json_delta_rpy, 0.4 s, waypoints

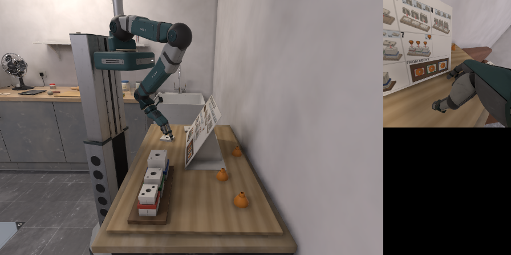R 292 -57 123, 23 23 -95, 72 -70 1, 47, tips 15 4 124, 15 89 125, 6 44 74. Base. Camera 626 -952 528, -21 91 -36, 97 24 2

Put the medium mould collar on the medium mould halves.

{"arm": {"position": {"x": -41.0, "y": 109.2, "z": -34.5}, "rotation": {"roll": 1.1, "pitch": -0.6, "yaw": 25.7}, "thumb": {"thumb_x": 0.1, "thumb_y": -0.6, "thumb_z": 0.0}, "index": {"index_x": 0.0, "index_y": -0.2, "index_z": 0.0}, "middle": {"middle_x": 0.0, "middle_y": -0.4, "middle_z": -0.6}}}
